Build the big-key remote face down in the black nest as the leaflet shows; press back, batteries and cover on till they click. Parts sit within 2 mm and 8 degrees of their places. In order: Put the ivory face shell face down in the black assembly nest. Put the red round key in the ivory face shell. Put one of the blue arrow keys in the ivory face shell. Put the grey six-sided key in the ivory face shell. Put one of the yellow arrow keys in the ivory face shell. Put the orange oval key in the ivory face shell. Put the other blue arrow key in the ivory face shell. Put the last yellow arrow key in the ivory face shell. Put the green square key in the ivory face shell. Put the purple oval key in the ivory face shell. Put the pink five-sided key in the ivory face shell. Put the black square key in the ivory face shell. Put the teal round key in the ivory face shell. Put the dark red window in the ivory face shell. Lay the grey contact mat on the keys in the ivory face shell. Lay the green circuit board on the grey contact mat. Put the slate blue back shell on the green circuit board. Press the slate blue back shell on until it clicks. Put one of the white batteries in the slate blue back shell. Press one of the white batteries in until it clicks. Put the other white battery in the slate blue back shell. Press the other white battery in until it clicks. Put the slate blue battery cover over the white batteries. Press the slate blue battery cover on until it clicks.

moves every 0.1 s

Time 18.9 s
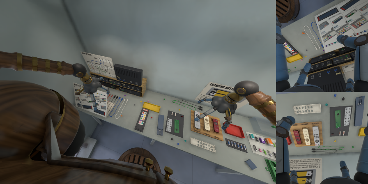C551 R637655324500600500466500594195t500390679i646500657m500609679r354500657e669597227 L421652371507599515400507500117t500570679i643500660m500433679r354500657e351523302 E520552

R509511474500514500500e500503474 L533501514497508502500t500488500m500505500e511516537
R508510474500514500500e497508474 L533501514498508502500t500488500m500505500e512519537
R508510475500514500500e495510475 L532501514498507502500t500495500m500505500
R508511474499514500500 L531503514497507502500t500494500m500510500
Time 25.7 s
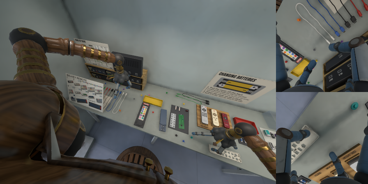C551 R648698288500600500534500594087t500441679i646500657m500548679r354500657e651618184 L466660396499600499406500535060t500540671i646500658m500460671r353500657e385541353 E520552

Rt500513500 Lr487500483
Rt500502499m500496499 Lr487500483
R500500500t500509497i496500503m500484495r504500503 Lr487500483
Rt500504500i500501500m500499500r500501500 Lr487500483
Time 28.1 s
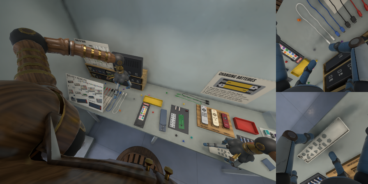C551 R663699269500600500532500595072t500454679i645500657m500546679r354500657e659589172 L466660396499600499406500535060t500540671i646500658m500460671r353500657e385541353 E520552

Lr487500483
Rt500499500m500501500 Lr487500483
Rt500487504m500513504 Lr487500483
Rt500468506m500535506 Lr487500483
Rt500448502m500552502 Lr487500483
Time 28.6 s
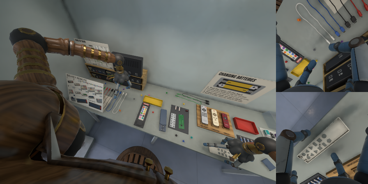C551 R663699269500600500532500595114t500433684i645500657m500566684r354500657e659589172 L466660396499600499406500535060t500540671i646500658m500460671r353500657e385541353 E520552

Rt500451496m500551496 Lr487500483
Rt500469495m500534494 Lr487500483
Rt500483496 Lr487500483
Lr487500483
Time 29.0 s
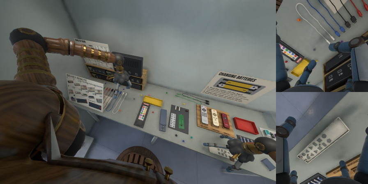C551 R663699269500600500532500595195t500390680i645500657m500609679r354500657e659589172 L466660396499600499406500535060t500540671i646500658m500460671r353500657e385541353 E520552

Rt500496499 Lr487500483
hold
Rt500508500m500496500 Lr487499483
Rt500507500m500495500 Lr487499483
Rm500495500 Lr487499483
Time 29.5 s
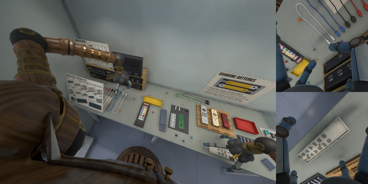C551 R663699269500600500532500595190t500395679i645500657m500605679r354500657e659589172 L466660396499600499406500535060t500540671i646500658m500460671r353500657e385541353 E520552

Rt500503500m500496500 Lr487500483
Rt500503500 Lr487500483
Rt500504501i499500501m500492502r501500501 Lr487500483
Rt500498500i501500500m500501500r499500500 Lr487500483
Rt500502501i500500501m500495501r500500501 Lr487500483
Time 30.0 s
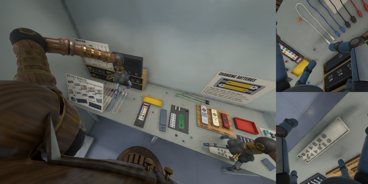C551 R663699269500600500532500595181t500398680i646500657m500599680r354500657e659589172 L466660396499600499406500535060t500540671i646500658m500460671r353500657e385541353 E520552

Rt500511502i495500504m500484502r505500504 Lr487500483
Rt500502499i499500501m500500499r501500501 Lr487500483
Rt500502498i501500499m500500498r499500499 Lr487500483
Rt500499498m500503498 Lr487500483
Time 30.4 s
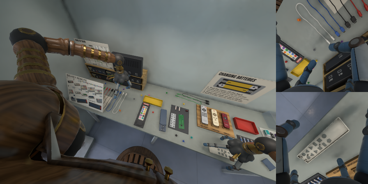C551 R663699269500600500532500595173t500402679i645500659m500595680r355500658e659589172 L466660396499600499406500535060t500540671i646500658m500460671r353500657e385541353 E520552

Rt500503500m500499499 Lr487501483
Rt500504501m500494501 Lr487501483
Rt500517502i495500504m500476502r505500504 Lr487501483
Rt500501500i500499500m500499500r500499500 Lr487500483
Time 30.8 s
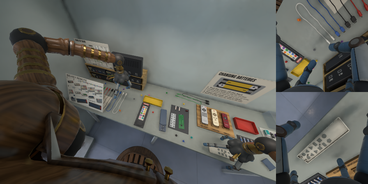C551 R663699269500600500532500595160t500409680i645500658m500588680r355500658e659589172 L466660396499600499406500535060t500540671i646500658m500460671r353500657e385541353 E520552

Rt500507500i497500503m500490500r503500503 Lr487500483
Rt500494498i503500498m500506498r497500498 Lr487500483
Rt500501499 Lr487500483
Rt500500499m500502499 Lr487500483
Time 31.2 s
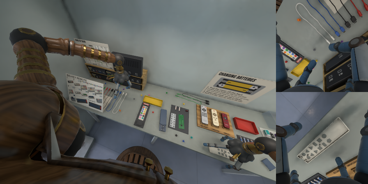C551 R663699269500600500532500595154t500411679i645500659m500584679r355500659e659589172 L466660396499600499406500535060t500540671i646500658m500460671r353500657e385541353 E520552

Rt500511500i499500501m500485499r501500501 Lr487500483
Rt500505500i501500499m500497500r499500499 Lr487500483
Rt500505500m500496500 Lr487500483
Rt500501500i502500498r498500498 Lr487500483
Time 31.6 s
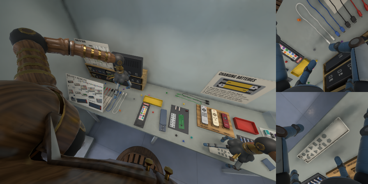C551 R663699269500600500532500595141t500418679i644500659m500579679r356500659e659589172 L466660396499600499406500535060t500540671i646500658m500460671r353500657e385541353 E520552

Rm500499500 Lr487500483
Rt500503500 Lr487500483
Rt500505500i502500498m500491500r498500498 Lr487500483
Rt500516499i499500501m500476498r501500501 Lr487500483
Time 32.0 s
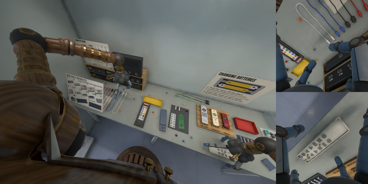C551 R663699269500600500532500595136t500421679i643500660m500577679r357500660e659589172 L466660396499600499406500535060t500540671i646500658m500460671r353500657e385541353 E520552

Rt500502500i503500498m500498500r497500498 Lr487500483
Rt500502500m500499500 Lr487500483
Rt500502500m500503500 Lr487499483
Rt500510500m500495500 Lr487499483
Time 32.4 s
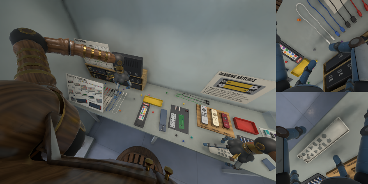C551 R663699269500600500532500595122t500427679i645500659m500569679r355500659e659589172 L466660396499600499406500535060t500540671i646500658m500460671r353500657e385541353 E520552

Rt500511500m500495500
Rt500505500m500495500 Lr487500483
Rt500503499i501500499m500495499r499500499 Lr487500483
Rt500509498i498500502m500485497r502500502 Lr487500483
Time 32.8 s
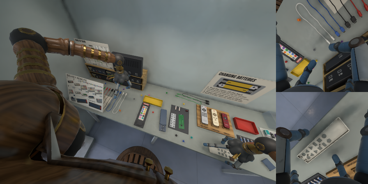C551 R663699269500600500532500595106t500437679i645500659m500563679r355500659e659589172 L466660396499600499406500535060t500540671i646500658m500460671r353500657e385541353 E520552

Rt500503500i501500499m500498500r499500499 Lr487500483
Rt500504501m500497501 Lr487500483
Rt500501501m500499501 Lr487500483
Rt500512497i499500500m500482496r501500500 Lr487500483
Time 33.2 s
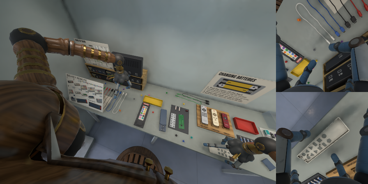C551 R663699269500600500532500595095t500442679i644500660m500557679r356500660e659589172 L466660396499600499406500535060t500540671i646500658m500460671r353500657e385541353 E520552

Rt500502500i502500498m500499500r498500498 Lr487500483
Ri504500497r496500497 Lr487500483
Rt500499502i505500495m500504503r495500495 Lr487501483
R500500499500499500500t500503500i503500497m500494500r497500497 Lr487501483
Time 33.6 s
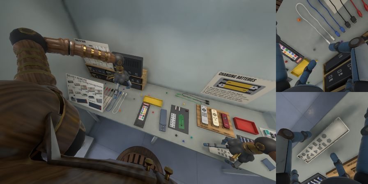C551 R663699269500600500532500595089t500445679i644500659m500554678r355500659e659589172 L466660396499600499406500535060t500540671i646500658m500460671r353500657e385541353 E520552

R500501499t500500501i502500499m500500501r499500499 Lr487501483
R499502499t500504500m500497500 Lr487500483
R499502500t500505499i499500501m500493499r501500501 Lr487500483
R500503500t500501500i499500501m500499500r499500500 Lr487500483
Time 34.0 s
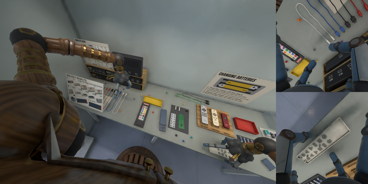C551 R663700269500600500531500595080t500450679i646500658m500549679r354500658e659589173 L466660396499600499406500535060t500540671i646500658m500460671r353500657e385541353 E520552

R500503499t500504500m500495500 Lr487500483
R499503499t500504501i502500498 Lr487500483
R499503499t500505500 Lr487500483
R499503499t500507498i499500501m500490497r502500501 Lr487500483
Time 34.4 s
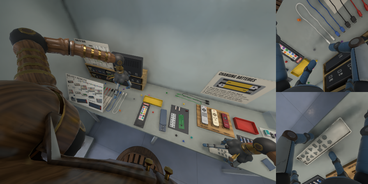C551 R663701269500600500531500595071t500454679i644500659m500545679r354500658e659590173 L466660396499600499406500535060t500540671i646500658m500460671r353500657e385541353 E520552

R500503499t500501500i502500498m500499500r499500499 Lr487500483
Rm500501500 Lr487500483
Rr497500497 Lr487500483
Rm500503501r496500497 Lr487500483
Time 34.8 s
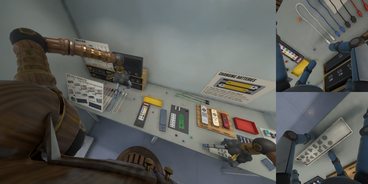C551 R663702269500600500531500595068t500456679i644500660m500543678r356500660e659591173 L466660396499600499406500535060t500540671i646500658m500460671r353500657e385541353 E520552

Ri503500497 Lr487500483
Rr497500497 Lr487500483
R499500500500501500500r499500499 Lr487500483
R499501499 Lr487500483
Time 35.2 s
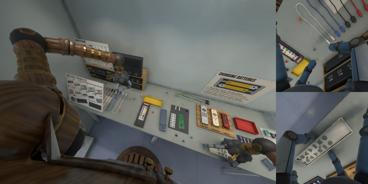C551 R663702269500600500532500595069t500456679i644500660m500545679r354500657e659591173 L466660396499600499406500535060t500540671i646500658m500460671r353500657e385541353 E520552

R499502499 Lr487500483
Lr487500483
Lr487500483
Rt500503500i502500498m500496500 Lr487500483
Rt500504499m500495499r501500501 Lr487500483
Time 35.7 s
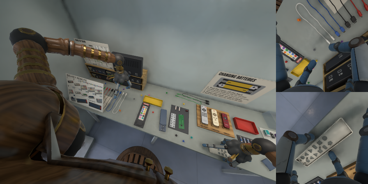C551 R663703269500600500532500595067t500457679i643500660m500544679r354500658e658591173 L466660396499600499406500535060t500540671i646500658m500460671r353500657e385541353 E520552

Rt500508498i499500501m500489497r506500505 Lr487500483
Rt500511496i495500504m500484494r507500506
Rt500507498i491500507m500491497r508500506 Lr487499483
Rt500507498i491500507m500490497r508500506 Lr488500485
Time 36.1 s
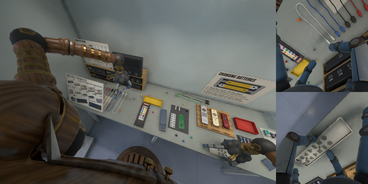C551 R663703269500600500532500595048t500465677i637500665m500533675r362500664e658592173 L466660396499600499406500535060t500540671i646500658m500460671r353500657e385541353 E520552

Rt500501500i492500506m500500501r508500506 Lr488500485
Ri497500502r508500505 Lr488500485
Rt500502500i502500498r507500504 Lr487500484
Ri504500497r503500502 Lr487500483
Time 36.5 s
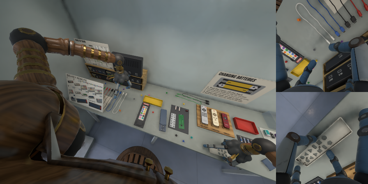C551 R663703269500600500532500595048t500465677i633500668m500533676r371500670e659591173 L466660396499600499406500535060t500540671i646500658m500460671r353500657e385541353 E520552

Ri502500499 Lr487500483
Ri499500501m500499500r498500499 Lr487500483
R500499500i499500500 Lr487500483
R500497500i503500498 Lr487500483
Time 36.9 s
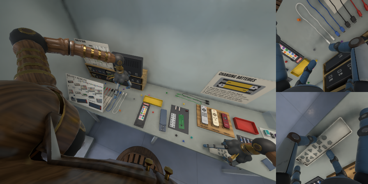C551 R663702269500600500532500595046t500466677i633500668m500532676r370500669e659591173 L466660396499600499406500535060t500540671i646500658m500460671r353500656e385541353 E520552

R499496500t500502500i502500498m500497500 Lr490500487
R499495500t500503499i497500501m500496499r501500501 Lr490500487
R500495499t500499502i510500492m500503503r485500488 Lr490500487
R500495499t500498501m500503502r485500489 Lr488500486
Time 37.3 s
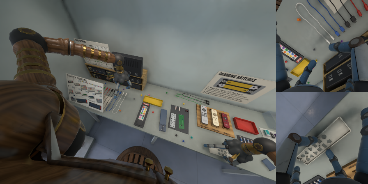C551 R663701269500600500532500595044t500468678i638500664m500531677r364500665e659590173 L466660396499600499406500535060t500540671i646500658m500460671r354500657e385541353 E520552

R499495500t500502500i508500494m500498500r490500493
R499496500t500501501i504500496m500500501r494500495 Lr488500485
Rt500502499i500500499m500497499r500500499 Lr487500484
Rt500498501i503500498m500503501r498500498 Lr487500484
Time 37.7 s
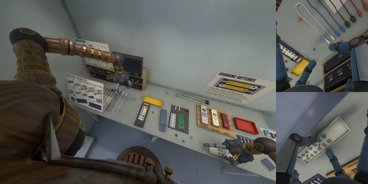C551 R663700269500600500532500595043t500469678i644500659m500531678r357500661e659590172 L466660396499600499406500535060t500540671i646500658m500460671r353500657e385541353 E520552

Rt500499501m500501501r496500497 Lr486500483
Rt500499501r497500497 Lr486500482
Rt500499501m500502501r496500497
Rt500485505m500515505 Lr486500482
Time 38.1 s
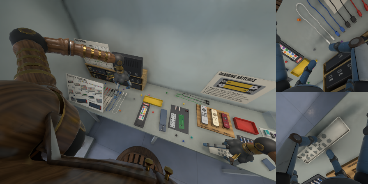C551 R663700269500600500532500595047t500467679i646500657m500533679r354500657e659590172 L466660396499600499406500535060t500540671i646500658m500460671r353500656e385541353 E520552

Rt500461507m500535506r499500499 Lr486500482
Rt500441504m500564503 Lr486500482
Rt500445497m500552499 Lr486500482
Rt500462493m500538495r497500498 Lr486500482
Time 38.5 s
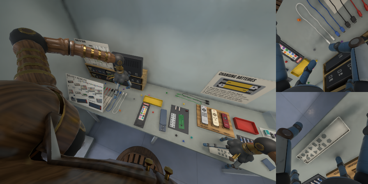C551 R663700269500600500532500595167t500405684i646500657m500592684r357500660e659590172 L466660396499600499406500535060t500540671i646500658m500460671r353500656e385541353 E520552

Rt500479494m500523494 Lr486500482
Rt500493498r498500498 Lr486500482
Lr486500482
Rt500498500 Lr486500482
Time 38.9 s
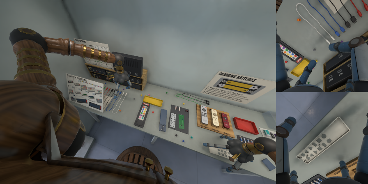C551 R663700269500600500532500595195t500393680i646500657m500609679r354500657e659590172 L466660396499600499406500535060t500540671i646500658m500460671r353500656e385541353 E520552

Rt500505499m500497499 Lr486500482
Rt500506499m500496500 Lr486500482
R500499500501499500500t500509499m500492499 Lr486500482
Rt500509500m500489500 Lr486500482
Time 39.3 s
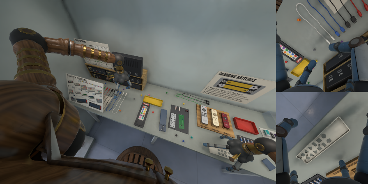C551 R663700269500600501531499595183t500400679i646500657m500602679r354500658e659590172 L466660396499600499406500535060t500540671i646500658m500460671r353500656e385541353 E520552

Rt500506500m500493500 Lr486500482
R499500499t500500501i498500502m500496501r502500502
Rt500496500i500501500m500498500r500501500 Lr486500482
Rt500500499i500500499m500497500r500500499
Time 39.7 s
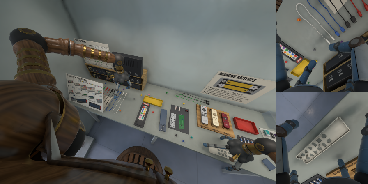C551 R663700269500600501531499595175t500401680i645500658m500596680r355500658e658590172 L466660396499600499406500535060t500540671i646500658m500460671r353500656e385541353 E520552

Rt500503499i500500499r499500499
Rt500501500m500500499
Rt500504501i502500499m500494501r502500502
Rt500502500i505500496m500499500r500500501
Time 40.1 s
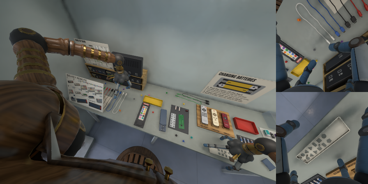C551 R663700269500600501531499595167t500405679i642500661m500592679r355500658e658590172 L466660396499600499406500535060t500540671i646500658m500460671r353500656e385541353 E520552

Rt500503500i504500496m500496501r502500502
Rt500499499m500502499r500500499
Rt500503500i501500499m500498499
Rt500504500m500497499r498500498
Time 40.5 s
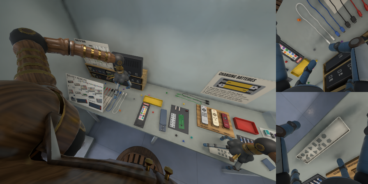C551 R663700269500600501531499595164t500407679i645500658m500591679r359500662e658590172 L466660396499600499406500535060t500540671i646500658m500460671r353500656e385541353 E520552

Rt500505500i501500499m500496500
Rt500504500m500496500
Rt500503500 Lr486501482
hold
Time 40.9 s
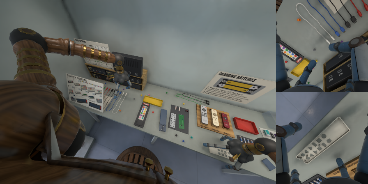C551 R663700269500600501531499595154t500413679i646500657m500587679r357500660e658590172 L466660396499600499406500535060t500540671i646500658m500460671r353500656e385541353 E520552

Rt500499500m500498500
Rt500502500i497500503m500493500r499500499 Lr486500482
Ri501500500m500499500r497500497 Lr486500482
Rt500502500m500501500r496500496 Lr486500482
Rt500503500i501500499m500497500r496500496 Lr486500482
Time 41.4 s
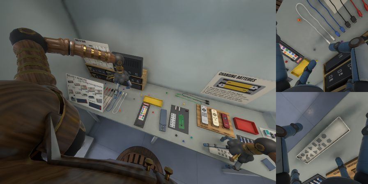C551 R663700269500600501531499595150t500414679i646500657m500584679r358500661e658590172 L466660396499600499406500535060t500540671i646500658m500460671r353500656e385541353 E520552

Rt500504500m500495500 Lr486500482
Rt500504500 Lr486500482
Rt500504500m500496500 Lr486500482
Rr496500496 Lr486500482
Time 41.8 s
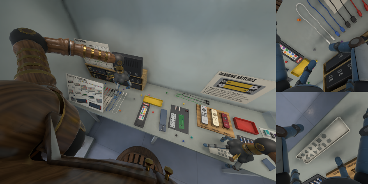C551 R663700269500600501531499595141t500418679i643500660m500579679r358500661e658590172 L466660396499600499406500535060t500540671i646500658m500460671r353500656e385541353 E520552

Rt500502500 Lr486500482
Rt500503500 Lr486500482
Rt500502500i502500498m500495500r497500497 Lr486500482
Rt500499500m500499500r496500496 Lr486500482
Rt500504500i503500497m500495500r495500496 Lr486500482
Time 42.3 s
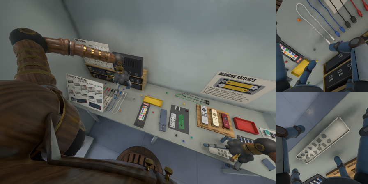C551 R663700269500600501531499595134t500421679i643500661m500576679r360500662e658590172 L466660396499600499406500535060t500540671i646500658m500460671r353500656e385541353 E520552

R499500499t500509500m500495500 Lr486500482
Rt500504500 Lr486500482
Rt500504500m500496500 Lr486500482
Ri503500497m500497500
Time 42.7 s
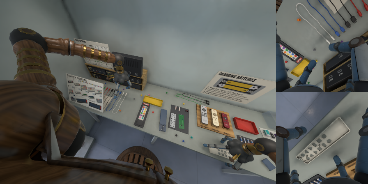C551 R663700269500600501531499595122t500428679i642500661m500570679r356500659e658590172 L466660396499600499406500535060t500540671i646500658m500460671r353500656e385541353 E520552

Rt500501500m500499500
Rt500501500m500498500
Rt500504500i502500498m500493500r501500500
Rt500503500i504500496m500497500r498500498
Rt500505500m500495500
Rt500505500m500497500
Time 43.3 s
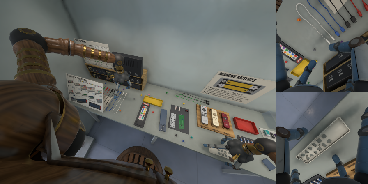C551 R663700269500600501531499595114t500432679i641500662m500566679r358500661e658590172 L466660396499600499406500535060t500540671i646500658m500460671r353500656e385541353 E520552

Rt500505500i505500495
Rt500502500m500497500r497500497
Rm500499500 Lr486499482
Rt500501500i505500496r496500496
Rt500504500i505500495m500496500r497500497
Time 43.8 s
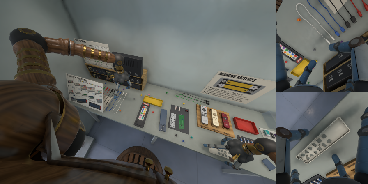C551 R663700269500600501531499595107t500436679i641500662m500563679r358500661e658590172 L466660396499600499406500535060t500540671i646500658m500460671r353500656e385541353 E520552

Rt500505500i505500495m500495500 Lr486500482
Rt500505500m500495500 Lr486500482
R500500500t500502500m500498500 Lr486500482
Rt500505499i503500498m500493499r498500498 Lr486500482
